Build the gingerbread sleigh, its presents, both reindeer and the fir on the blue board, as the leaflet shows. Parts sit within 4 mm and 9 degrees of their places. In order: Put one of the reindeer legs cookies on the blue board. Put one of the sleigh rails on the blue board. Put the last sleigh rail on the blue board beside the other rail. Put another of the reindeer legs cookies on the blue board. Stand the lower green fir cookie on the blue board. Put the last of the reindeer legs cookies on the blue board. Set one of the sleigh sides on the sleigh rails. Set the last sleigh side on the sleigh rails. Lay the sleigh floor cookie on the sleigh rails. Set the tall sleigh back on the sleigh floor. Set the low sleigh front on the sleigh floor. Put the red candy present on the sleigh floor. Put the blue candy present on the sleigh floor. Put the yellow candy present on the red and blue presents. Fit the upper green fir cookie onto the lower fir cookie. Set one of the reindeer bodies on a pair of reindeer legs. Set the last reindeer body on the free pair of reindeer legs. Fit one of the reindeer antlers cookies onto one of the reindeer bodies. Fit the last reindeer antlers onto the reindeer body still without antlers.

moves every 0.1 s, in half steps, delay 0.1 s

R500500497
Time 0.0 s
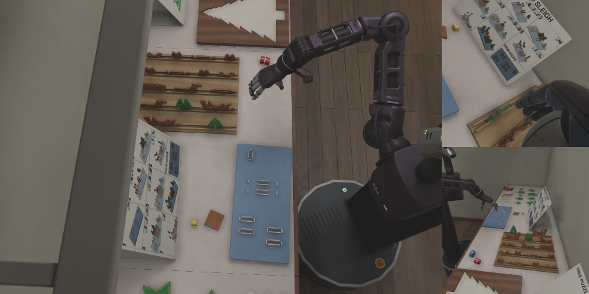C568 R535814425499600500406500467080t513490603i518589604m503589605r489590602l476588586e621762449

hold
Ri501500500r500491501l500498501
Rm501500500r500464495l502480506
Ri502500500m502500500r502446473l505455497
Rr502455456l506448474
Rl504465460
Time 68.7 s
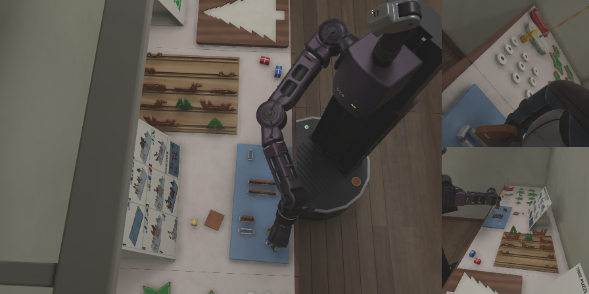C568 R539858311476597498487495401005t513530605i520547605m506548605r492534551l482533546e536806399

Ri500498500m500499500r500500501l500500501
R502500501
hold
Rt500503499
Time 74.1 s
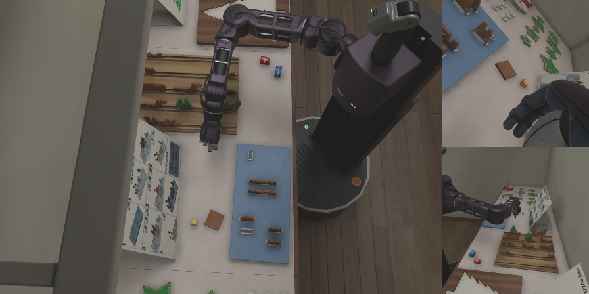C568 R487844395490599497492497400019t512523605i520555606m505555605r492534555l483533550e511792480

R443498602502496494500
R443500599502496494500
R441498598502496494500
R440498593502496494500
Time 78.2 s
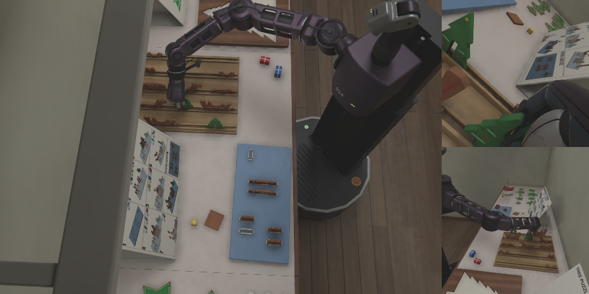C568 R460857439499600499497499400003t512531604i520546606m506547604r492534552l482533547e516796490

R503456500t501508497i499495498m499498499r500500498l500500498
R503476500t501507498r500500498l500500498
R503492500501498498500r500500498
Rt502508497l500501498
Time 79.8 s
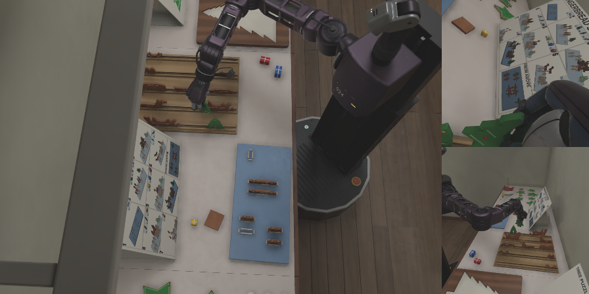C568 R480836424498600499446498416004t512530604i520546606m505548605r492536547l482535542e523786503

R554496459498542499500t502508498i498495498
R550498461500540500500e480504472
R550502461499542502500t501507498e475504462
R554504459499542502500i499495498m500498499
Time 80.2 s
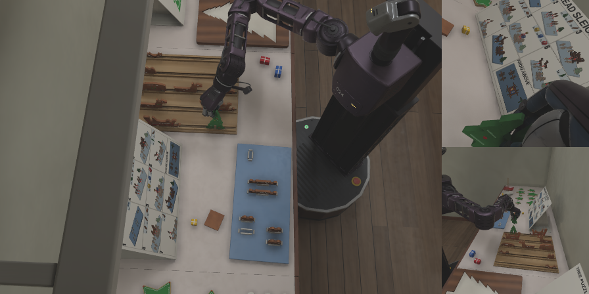C568 R491835416498600499424498434004t512530604i520546605m505548605r492536547l482535542e520787500

R557506456498542499500t501506498
R551506460498536499500i500496498r500500501l500500501e464488432
R543506466500530500500
R535506475500526500500t502507498i499496499
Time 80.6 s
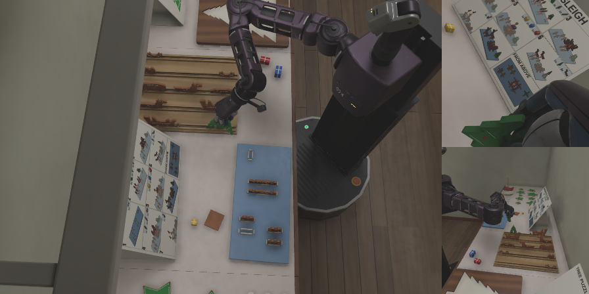C568 R501836408497600499409497458004t512530604i520546605m505548605r492536547l482535543e514788488

R535508478500526500500t502509497i499495498m500497498e477394411
R539510473500530500500t502510496i498494498m500496498e485376381
R546514469500538500500t502510497r500501499e498384350
R550522464500542500500t502510497i498493498e513416336
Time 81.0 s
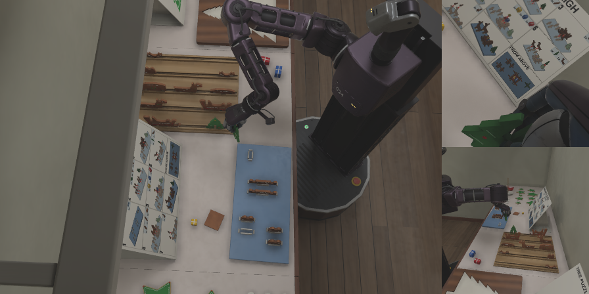C568 R509839403497600499403497476004t512530604i520546605m505548604r492536548l482535543e508769469

R550526461502544501500t502512496i499492497m499495498e526444337
R551536460500542500500e535478345
R550544461500540500500i499493497l500500499e539502361
R542556470500530500500t502510497i498494498m500496499e535518387
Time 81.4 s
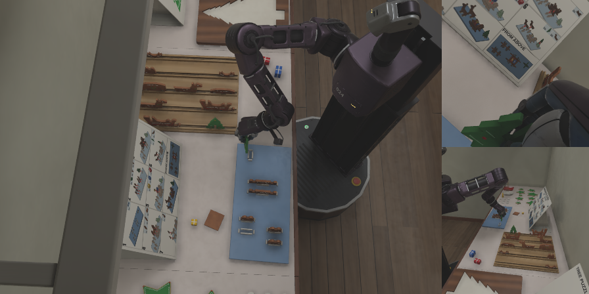C568 R518845395496600500400496506003t512530604i521545605m505548604r492536547l482535543e513756437

R528558480500520500500e526530422
R514538491t502509497e513524461
Rt502508498i499494498m500497499
Rt501506498i499495498m500498499
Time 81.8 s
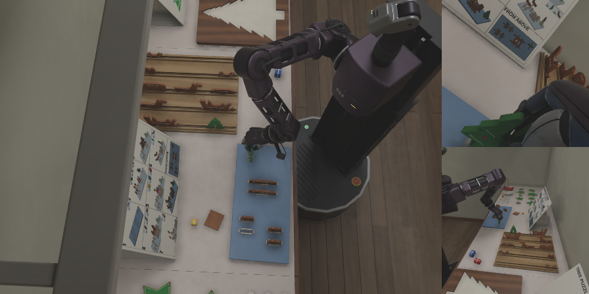C568 R523855391496600500402496519004t513530604i520546606m505548605r492537547l481535542e518761419

R503498500500500500500t501505499i499496499m500499499r500499501l501500501
Rt501503499i499497499r500499502l501499502
R503502500500500503500i500498499m500500499r500499503l501499503
R503506503t501503499r500499503
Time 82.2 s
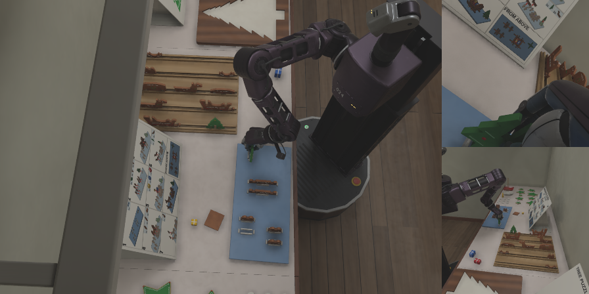C568 R523854391496600500402496519005t512529604i520546606m505548605r492536548l482534544e518761419

R502510504500498503500t501504499l500499502
R502512501t502508498i499496499m500497500l500500501
R503514500t502512497i498494498m499495499r500500499l500500499
R501512498t502512496i498493498m499495498r500500498
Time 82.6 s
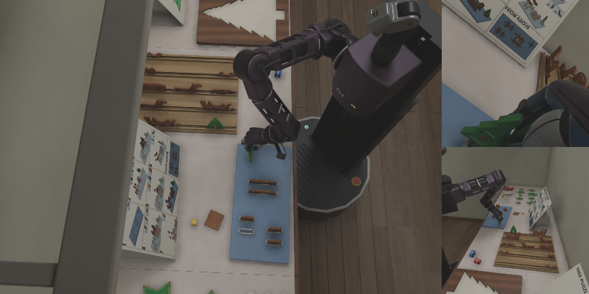C568 R523857392494600500402494518004t513530604i521546606m506548605r492535551l482534546e518763418

R501508498t502510497
Rt501507498i499494498m500497499r500501498l500501499
Rt501505498i499495498m500498499
Rt501504499i499496499m500499500r499500500
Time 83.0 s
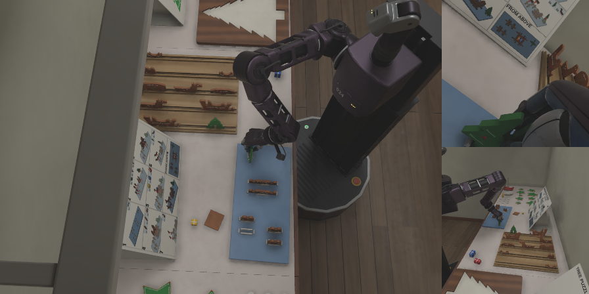C568 R523858392494600500402494518004t513530604i520546606m505548605r492535548l482534544e518764418

Rt501503499i499497499r500500501l500500501
Rt500501500i500499500m500499500
Rt500499500i500501500m500501500r501500500l500499500
Rt500498500i500504500m500503500r500500499
Rt500496500i500505500m500506500l500500499
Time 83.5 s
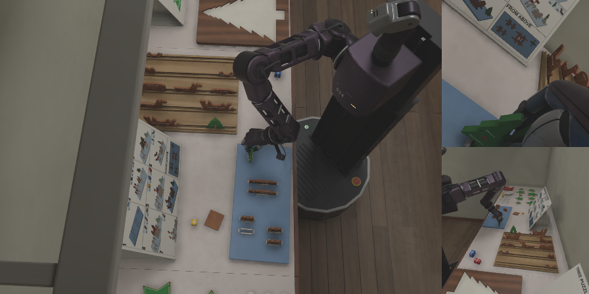C568 R523858392494600500402494518006t512529605i520546606m505548605r492536549l482534545e518764418

Rt500494500i500510499m500507500r500499502l501499502
Rt500496500i500507499m500504500r500498503l501499503
Rr500499505
R503494500i500501500
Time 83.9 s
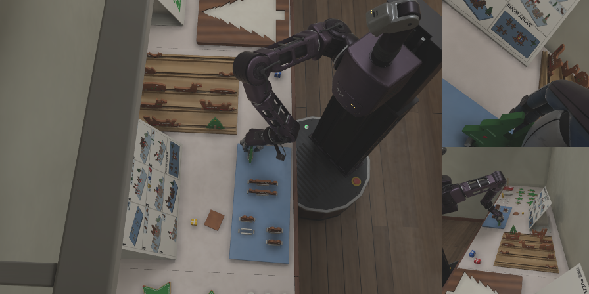C568 R523858392494600500402494518018t512524605i520554605m505555605r492534550l482533546e518765418

R503474500r500500503l500500501
R503450500m500501500l500500501
R503436500r500500502l500500501e507444519
R503434503l500500501e511440520
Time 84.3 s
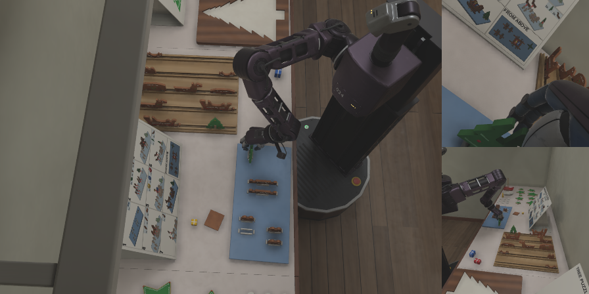C568 R523853392494600500402494518019t512523605i520556605m505555605r492534554l482533548e518760420

R495448514502494501500l500500501e509446526
R482466532504484501500l500500502e501456541
R468480555506474502500
R458488572506466502500e466494609
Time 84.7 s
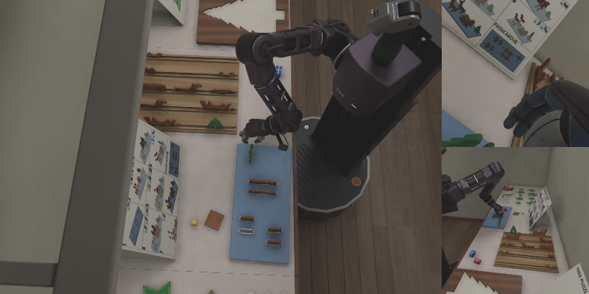C568 R521843395493600501401493513019t512523605i520556605m505556605r492534555l482533549e519749426

R456494581507462504500e448534654
R455498582506462505500e452564692
R453502584506462505500e478582711
R453504584506462505500e514588719
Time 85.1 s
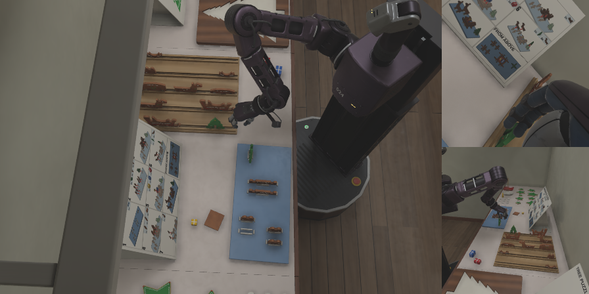C568 R512841411491600503401491487019t512523605i520555605m505556605r492534555l482533550e511754455

R456504584507460504500e550592713
R459506584507460504500e583598697
R457508582506460505500e608606671
R459510581506462505500e619604641
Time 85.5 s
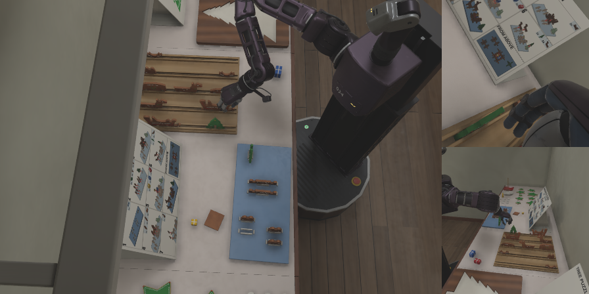C568 R502842428488599505409490460019t512523605i520555605m505556605r492534555l482533550e519772497

R462508571506468505500e600576592
R468508555505474504500e573542556
R480504533
R492500512502494501500
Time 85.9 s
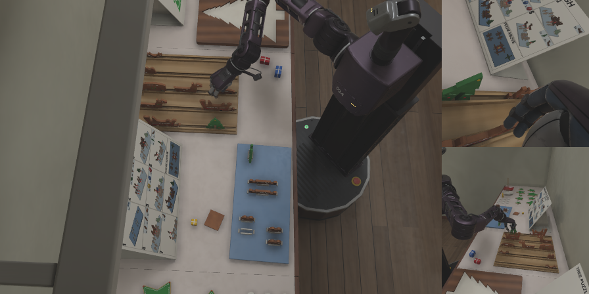C568 R494844443484599505421490439019t512523605i520555605m505556605r492534555l482533550e539788518

hold
hold
hold
hold
R501502496
